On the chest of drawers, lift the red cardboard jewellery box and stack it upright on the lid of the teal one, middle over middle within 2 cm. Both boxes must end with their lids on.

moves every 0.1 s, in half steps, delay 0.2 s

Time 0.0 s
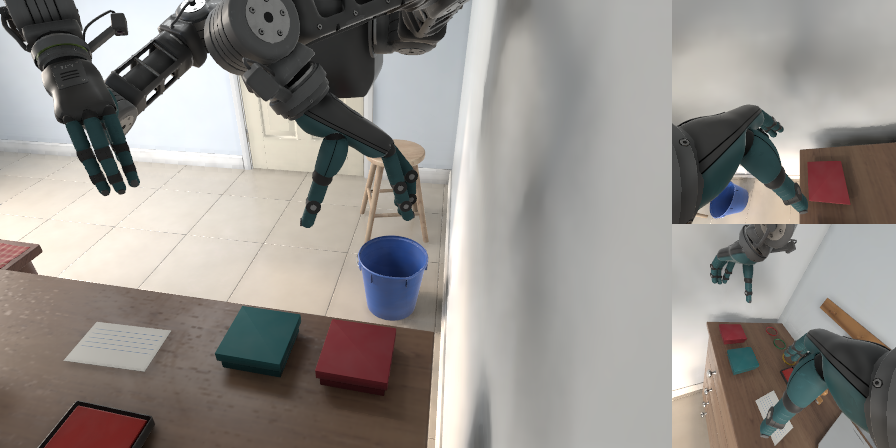C534 R425563381513599496546491412096t515488623i521606624m504606625r487607622e377573467 L503570357497599487402494480096t515512623i521394624m504394625r487393622e537513427

hold
B500497502
B500488507
B500476515
B500464523
B500453529
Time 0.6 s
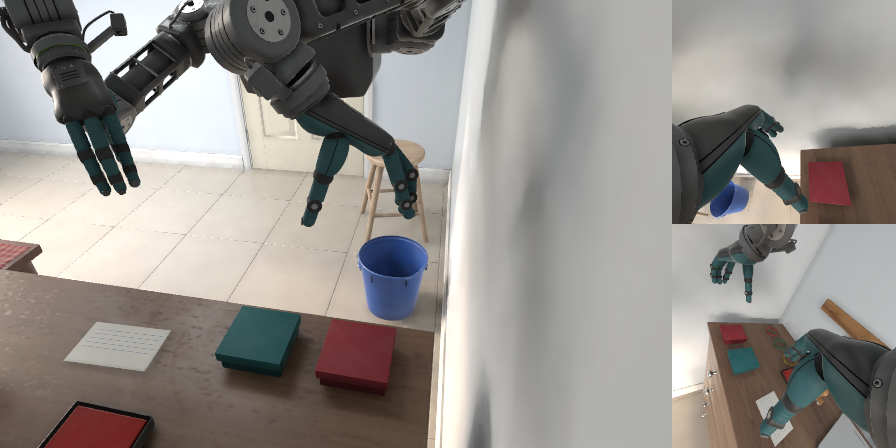C534 R425563381514599497547490412096t515488623i521606624m504606625r487607622e376573466 L503570358497599487403494478096t515512623i521394624m504394625r487393622e537513428

B499444535
B497438539
B495434542
B493431543
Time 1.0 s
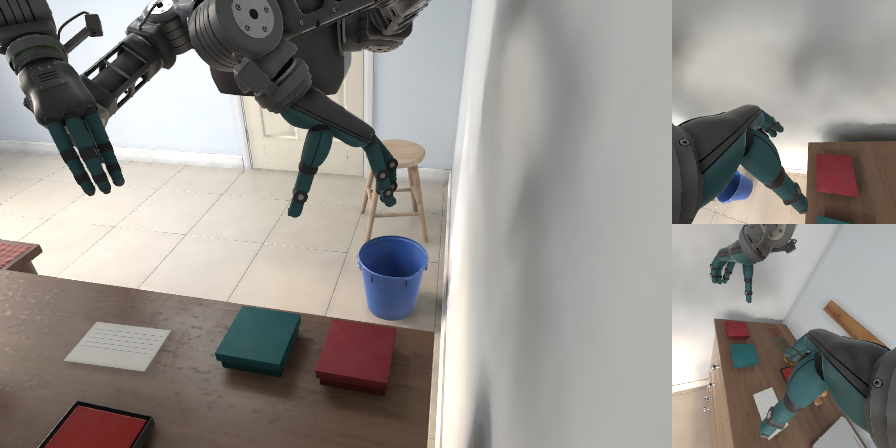C534 R417563381514599498556491418096t515488623i521606624m504606625r487607622e359573461 L497570367498599487405494469096t515512623i521394624m504394625r487393622e523513440

B491431543
B489435541
B488441538
B488448534
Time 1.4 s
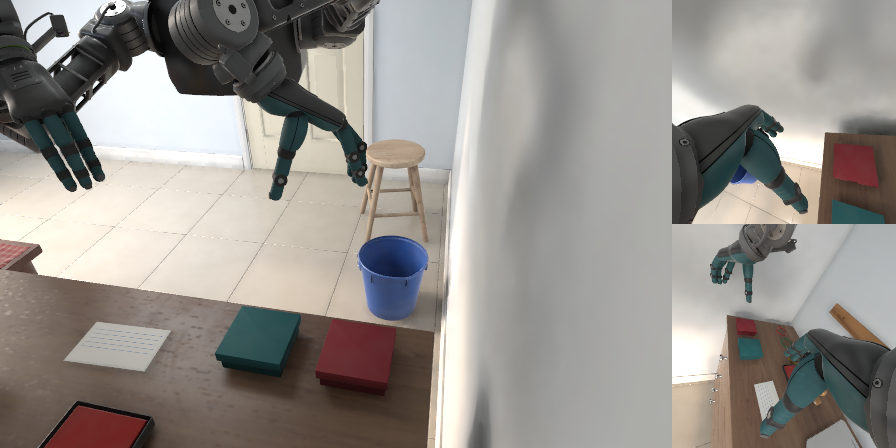C534 R408563384514599500566491425096t515488623i521606624m504606625r487607622e341573456 L489570379500599487410494457096t515512623i521394624m504394625r487393622e507513455

B489457528
B491467521
B493479514
B497491507
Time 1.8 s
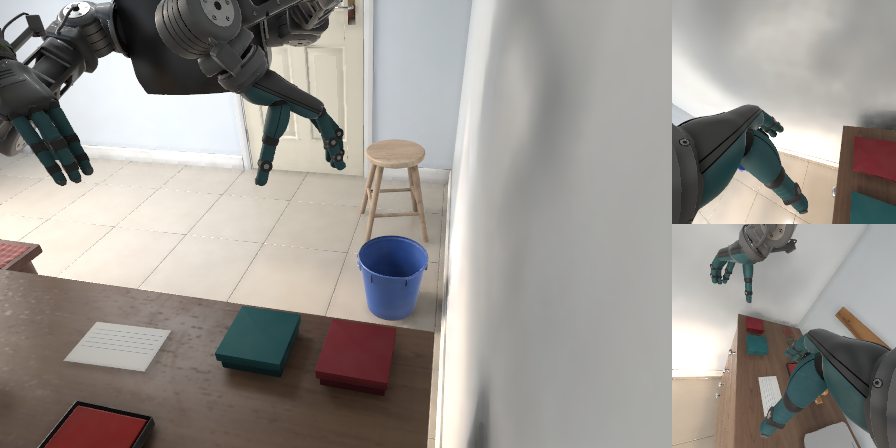C534 R402563387514599501571491430096t515488623i521606624m504606625r487607622e331573454 L484570389501599487413494450096t515512623i521394624m504394625r487393622e497513464

hold
hold
hold
hold
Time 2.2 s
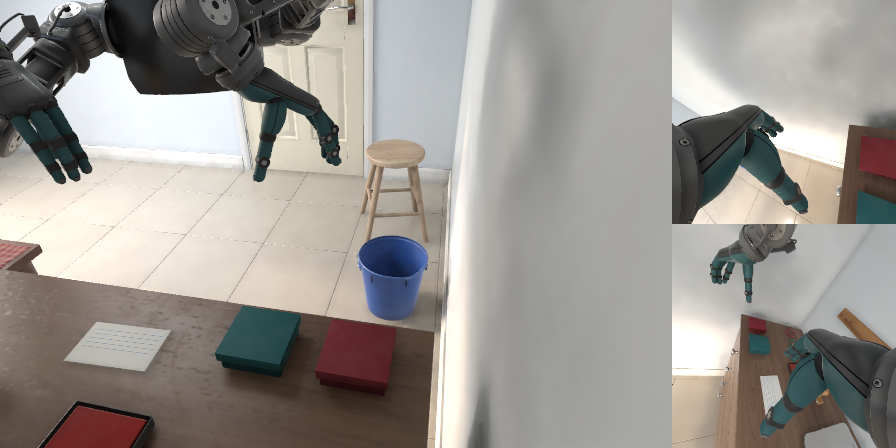C534 R402563388514599501573490432096t515488623i521606624m504606625r487607622e328573453 L484570391501599487414494449096t515512623i521394624m504394625r487393622e493513468

hold
hold
hold
hold
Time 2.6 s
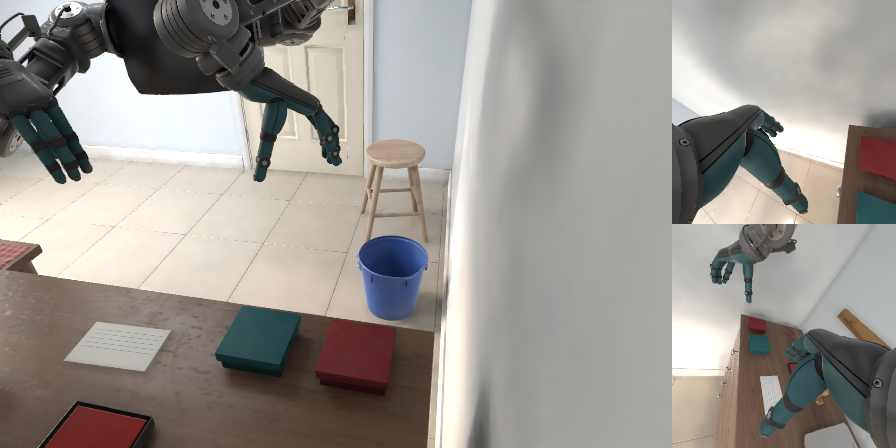C534 R402563388514599501573491432096t515488623i521606624m504606625r487607622e328573453 L483570391501599487414494449096t515512623i521394624m504394625r487393622e493513468

L505504493496504498500
L510508487489510496500
L518516481481516492500
L522524477477520490500
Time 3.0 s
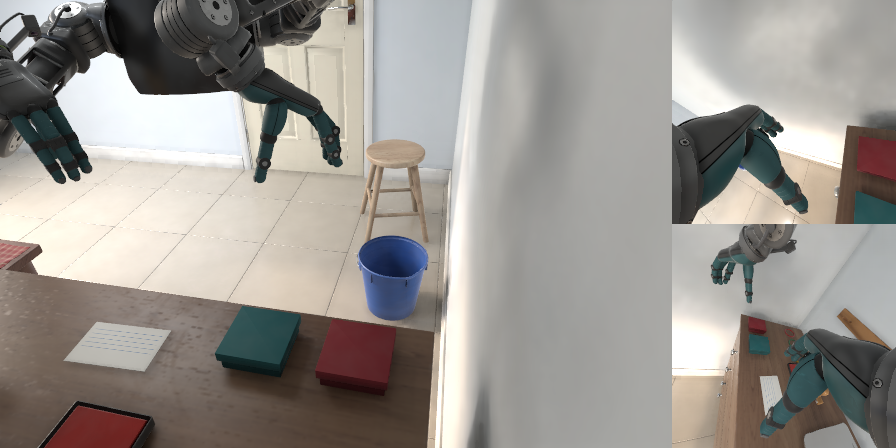C534 R402563388514599501573491432096t515488623i521606624m504606625r487607622e328573453 L484570390502599485413494451096t515512623i521394624m504394625r487393622e493513468

L527530473474524490500
L529532472474524490500
L530536471474524490500e541512516
L530540471473524488500e544524513
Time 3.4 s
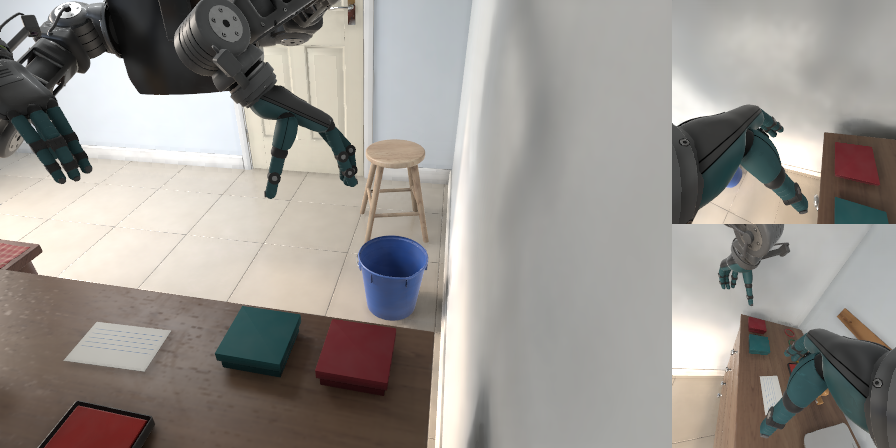C534 R402563388514599501573491432096t515488623i521606624m504606625r487607622e328573453 L489575384504595469406493465096t515512623i521394624m504394625r487393622e499513471

L529542472471524490500e544526513
L529544472471524490500e544532513
L527546470474524490500e541536513
L526548472474524490500e540546512
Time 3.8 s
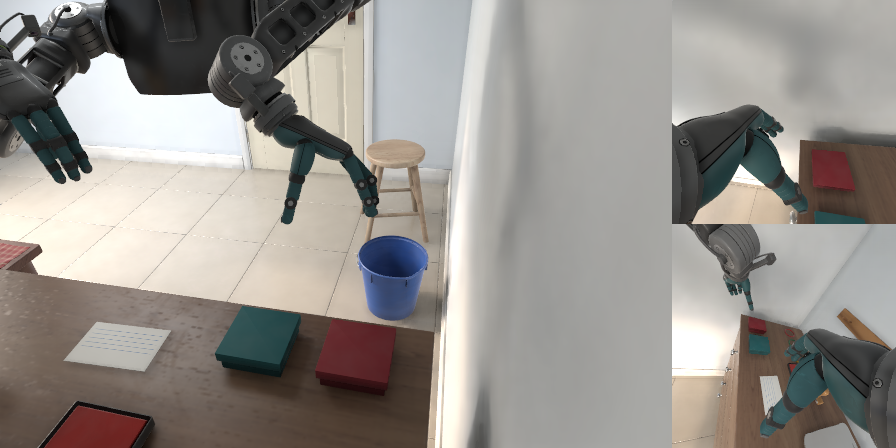C534 R402563388514599501573491432096t515488623i521606624m504606625r487607622e328573453 L495583378504587450402495483096t515512623i521394624m504394625r487393622e508516473

L526546472471524490500e537548511
L524548473471524490500e532544511
L522548473473524488500e523542507
L517548471473524488500e514540502
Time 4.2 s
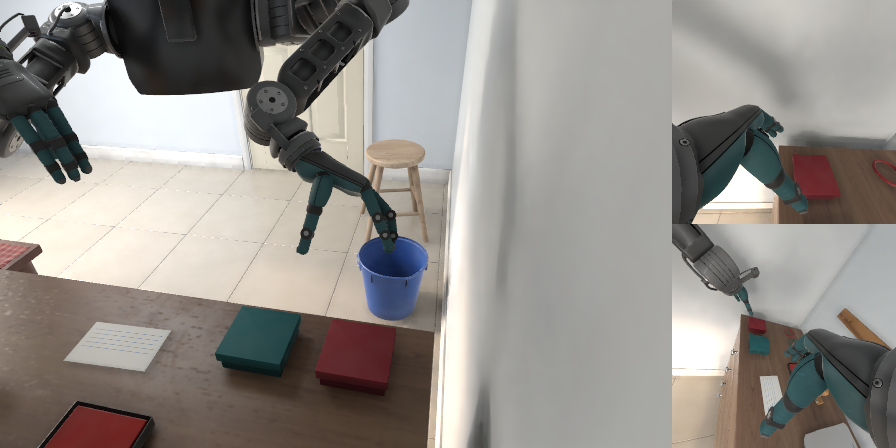C534 R402563388514599501573491432096t515488623i521606624m504606625r487607622e328573453 L500594370499574433400502503096t515512623i521394624m504394625r487393622e517527476

L514546473474522490500e508534501
L511538476475520492500
L509530480482516494500
L504522486486512496500
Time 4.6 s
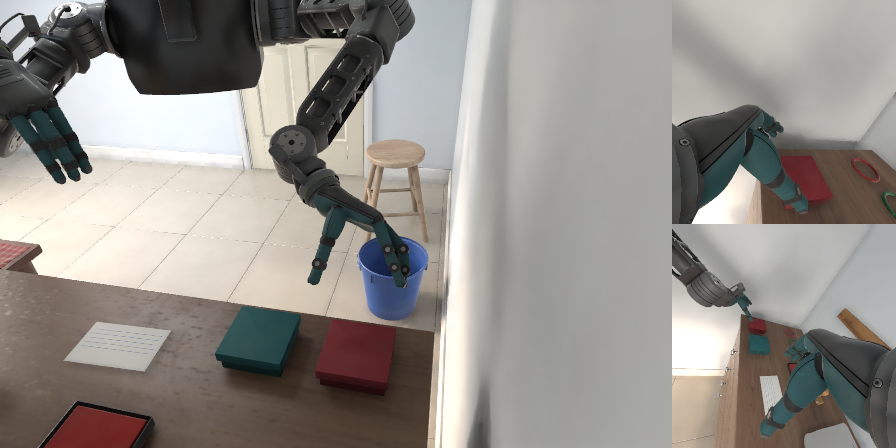C534 R402563388514599501573491432096t515488623i521606624m504606625r487607622e328573453 L503602364493561421402511518096t515512623i521394624m504394625r487393622e519534476

L502510493
L500502497497502500500
hold
L500500500
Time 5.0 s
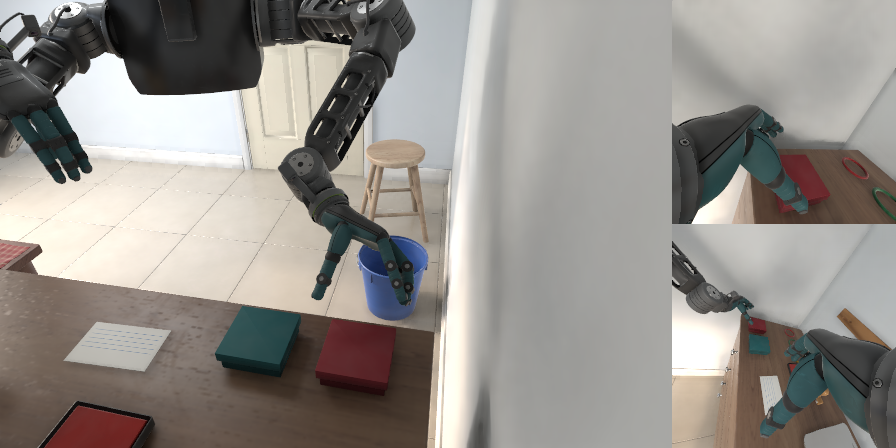C534 R402563388514599501573491432096t515488623i521606624m504606625r487607622e328573453 L503605362489557418404514522096t515512623i521394624m504394625r487393622e519537476

L500502500
L500510490
L498518481
L495526471
L494530467499498498500
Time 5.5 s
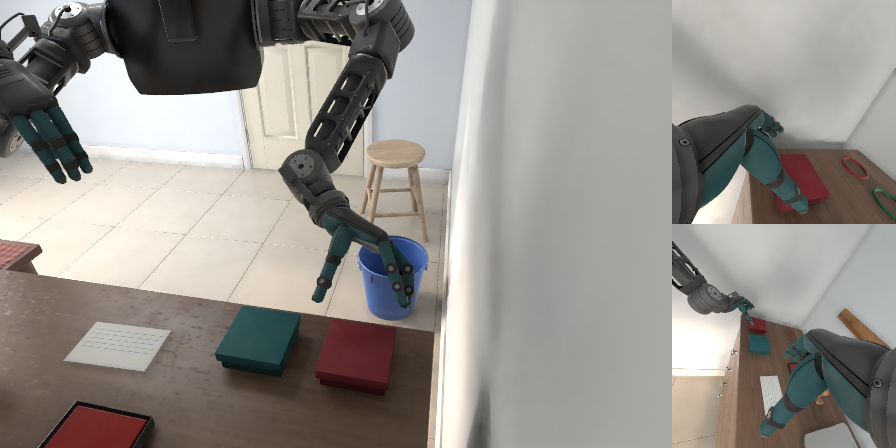C534 R402563388514599501573491432096t515488623i521606624m504606625r487607622e328573453 L503607360489557419404514522096t515512623i521394624m504394625r487393622e518539475

L494536464
L494536467
L495532471
L495526478
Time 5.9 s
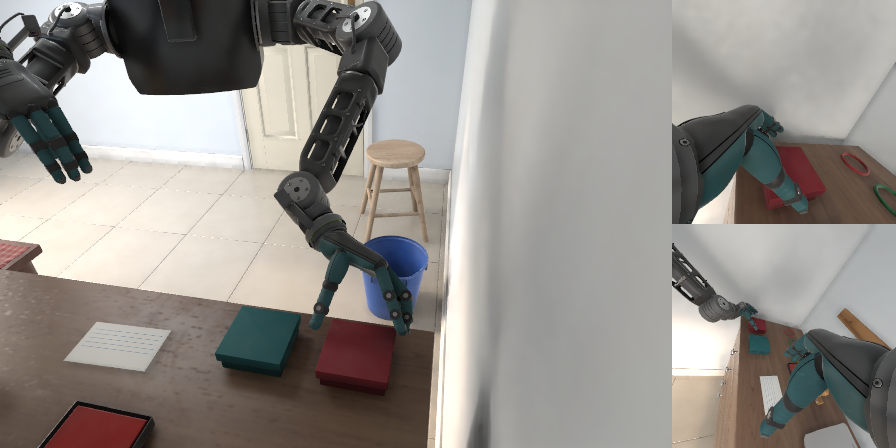C534 R402563388514599501573491432096t515488623i521606624m504606625r487607622e328573453 L502613354490557418403514522096t515512623i521394624m504394625r487393622e512543471

L496520485
L498514491
hold
hold
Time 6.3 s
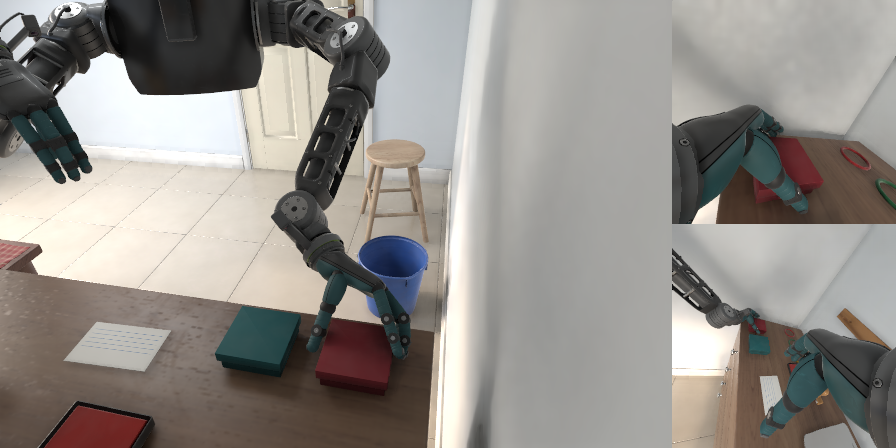C534 R402563388514599501573491432096t515488623i521606624m504606625r487607622e328573453 L501618350490557418403514522096t515512623i521394624m504394625r487393622e507549468

hold
Lt500489501i500511501m500512500r500512500
L502500499501500502500
Lt500493501i500506501m500510500r500510500
L500500500i500499500m500501500r500499500
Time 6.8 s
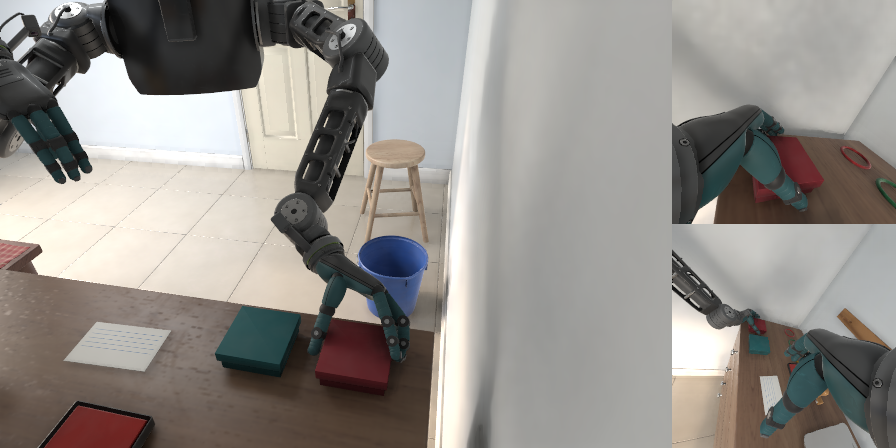C534 R402563388514599501573491432096t515488623i521606624m504606625r487607622e328573453 L501618350490557418403514522088t515505624i521404626m504401625r488402622e506550467

Lt500491502i500501501r500501500
Lt500485502i500506501m500502500
L500498500t500483502i500508501m500505500
L500488500t499486501m500507500r500504501
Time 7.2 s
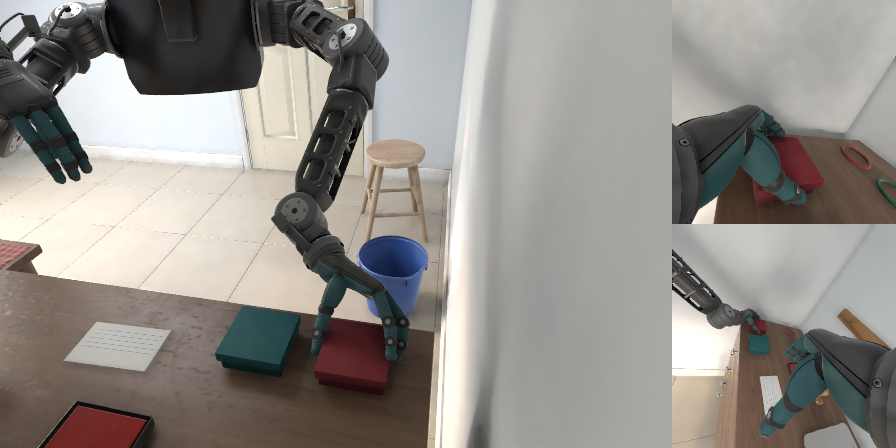C534 R402563388514599501573491432096t515488623i521606624m504606625r487607622e328573453 L501618350490557418403514522086t516503625i521405626m504399625r487402621e506550467

L497474500m500509501r501505501
L490456500m501509501
L478446505500498500500t498487501
L456444509
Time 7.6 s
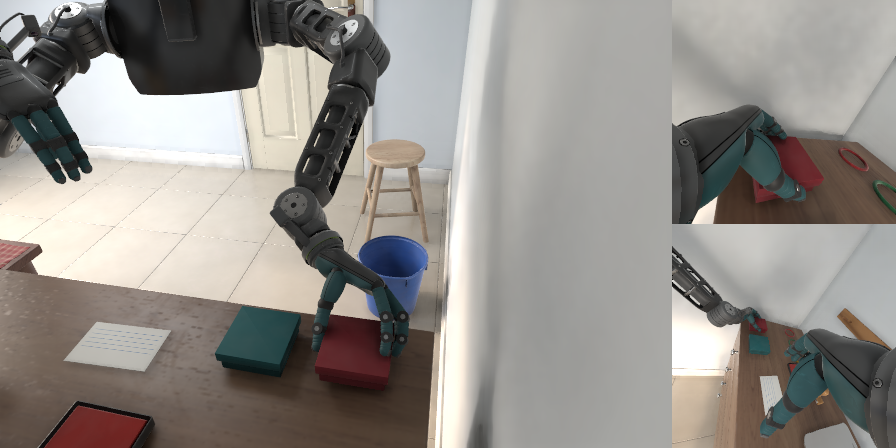C534 R402563388514599501573491432096t515488623i521606624m504606625r487607622e328573453 L501615350490557418403514522082t516502625i521410627m503399625r487402621e507548468

L437450514500500500500t497487501e493460498
L420464515
L413482519
L411500520
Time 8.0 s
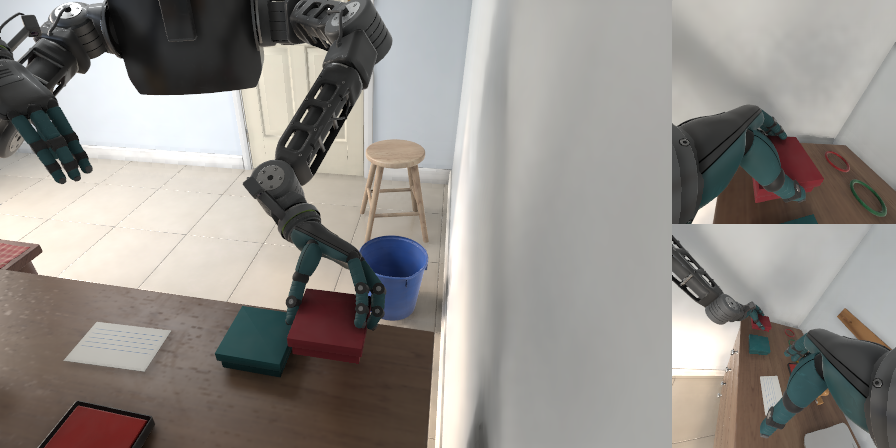C534 R402563388514599501573491432096t515488623i521606624m504606625r487607622e328573453 L491604352490557418403514521082t516502625i521411627m504399625r487402621e507541468

L415508519
L430516515
L443520512
L465522508
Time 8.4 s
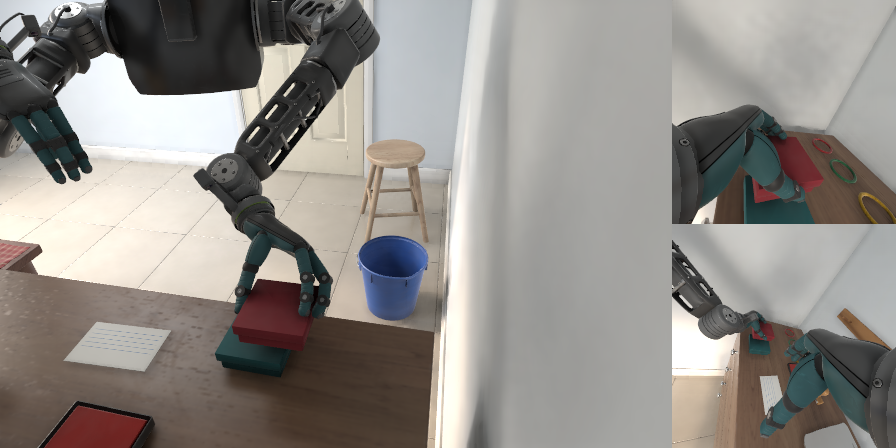C534 R402563388514599501573491432096t515488623i521606624m504606625r487607622e328573453 L472604356490557418403514521082t515502625i521411627m504400625r487402621e500540464

L483520504
L493510501
hold
hold
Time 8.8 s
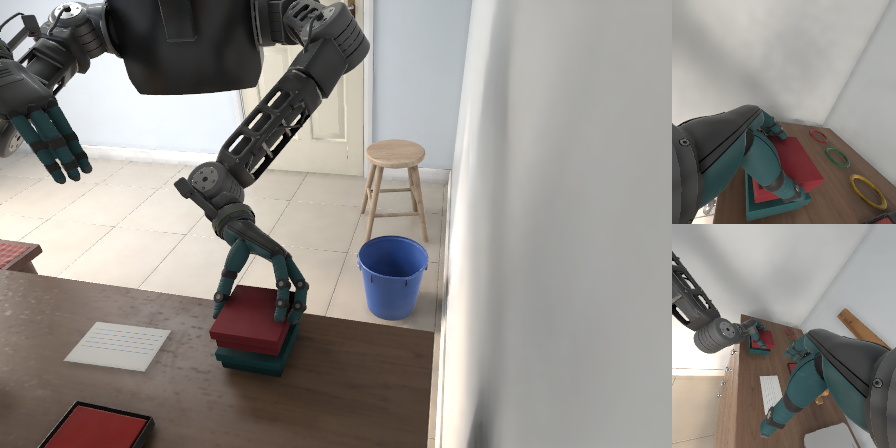C534 R402563388514599501573491432096t515488623i521606624m504606625r487607622e328573453 L467608357490557418403514521082t515502625i521411627m504400625r487402621e496542463

hold
L502504499
L502508499
L500512500
L500512500
L500512500
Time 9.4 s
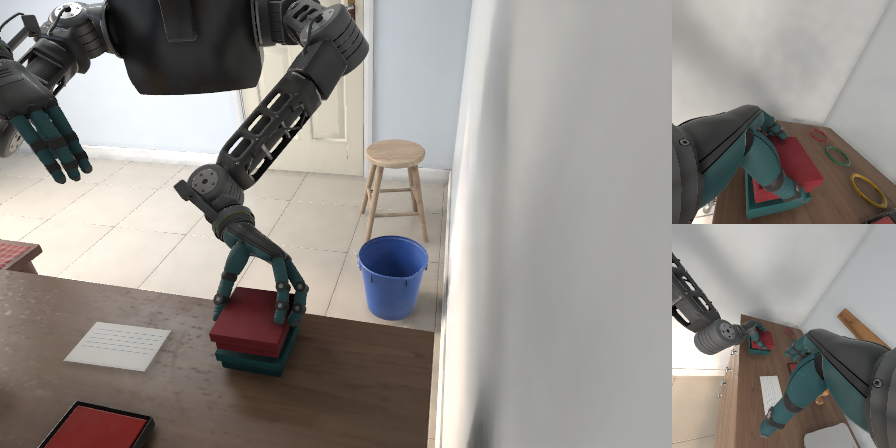C534 R402563388514599501573491432096t515488623i521606624m504606625r487607622e328573453 L467609357490557418403514521082t515502625i521411627m504400625r487402621e496543463

L500512500
L500500500
hold
hold
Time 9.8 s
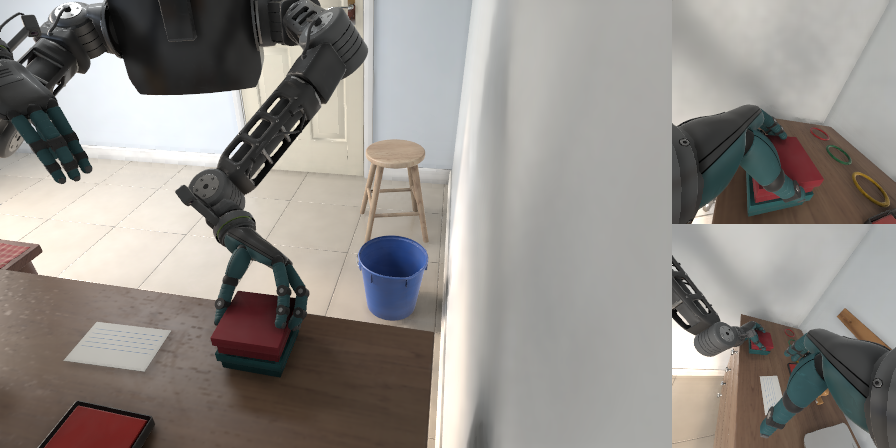C534 R402563388514599501573491432096t515488623i521606624m504606625r487607622e328573453 L467611357491556418403514521082t516502625i522411627m504399625r488402621e496544463

hold
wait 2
L498498501t498489501i499500500m501507500r501504501
L500496500t499496501m500503500r500502500
L500494500t500501500i500499500m500499500r500499500
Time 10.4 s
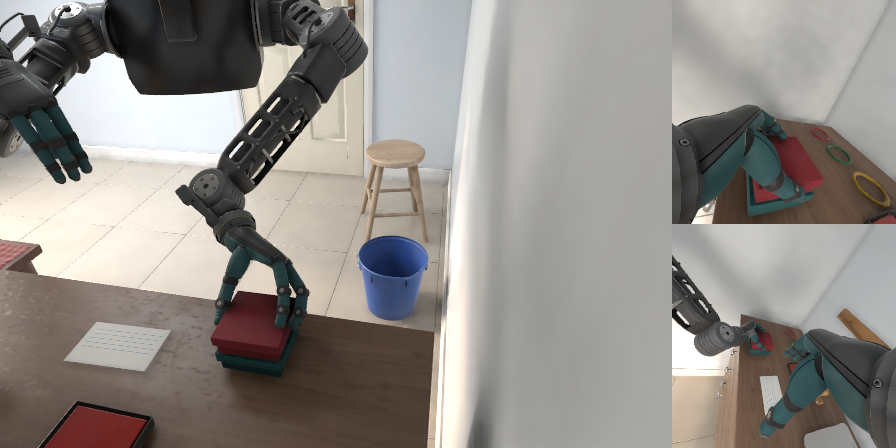C534 R402563388514599501573491432096t515488623i521606624m504606625r487607622e328573453 L467610357490557418403514521082t516502625i522411627m504399625r487402621e496544463

L501490502t500503500i500497500m500497500r500497500
L502482506t500504500i500496501m500495500r500495500
L504472512t500508498i500489499m500495500r500495500
L507458525i500489498m500497500r500494500
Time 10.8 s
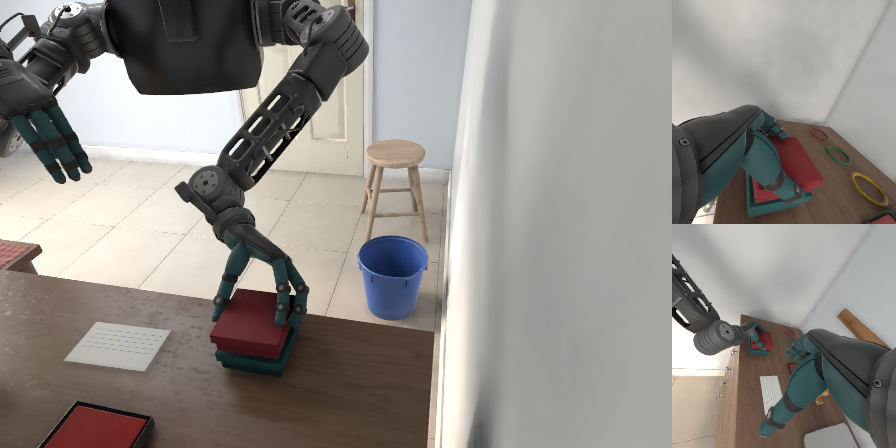C534 R402563388514599501573491432096t515488623i521606624m504606625r487607622e328573453 L467609358490557418403514521087t515505625i521409627m504397625r487399621e496543463

L508442539t500504499i500491497r500496500
L512432557i500495498
L517428569i500497499
L517432576
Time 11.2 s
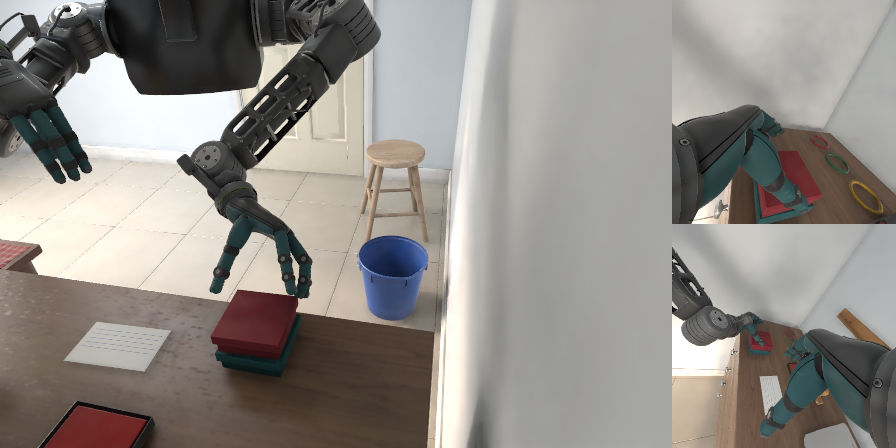C534 R402563388514599501573491432096t515488623i521606624m504606625r487607622e328573453 L468599364490557418403514521096t515512623i521398625m504394625r487393621e502537465

L517440579
L514456568i500498499
L511470552
L506486526
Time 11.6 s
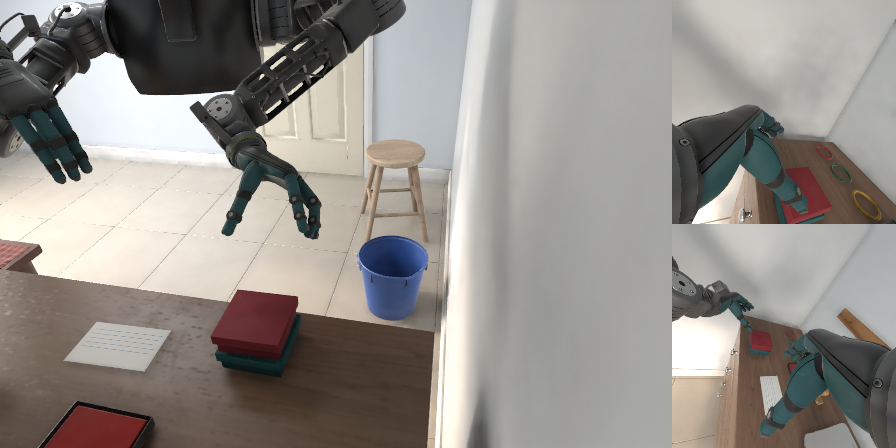C534 R402563388514599501573491432096t515488623i521606624m504606625r487607622e328573453 L472585381490557418403514521096t515512623i521396625m504394625r487393621e516526476

L502496509i500497499
L500500500
hold
hold
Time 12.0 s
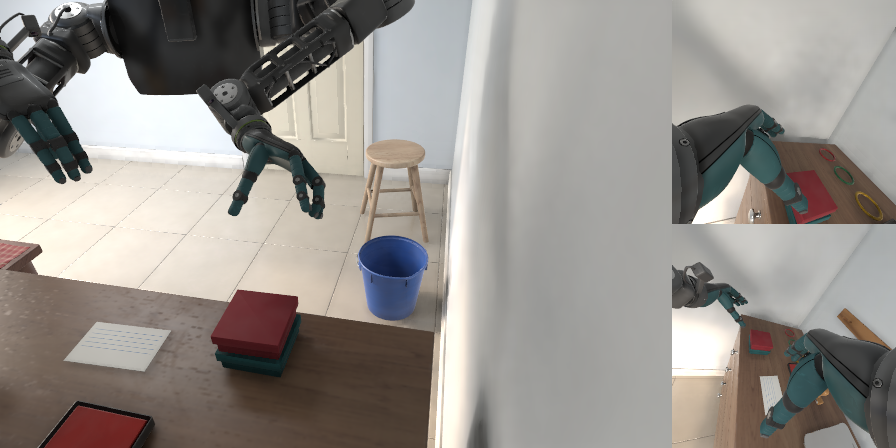C534 R402563388514599501573491432096t515488623i521606624m504606625r487607622e328573453 L473583384490557418403514521096t515512623i521398625m504394625r487393621e518525478

hold
hold
hold
hold
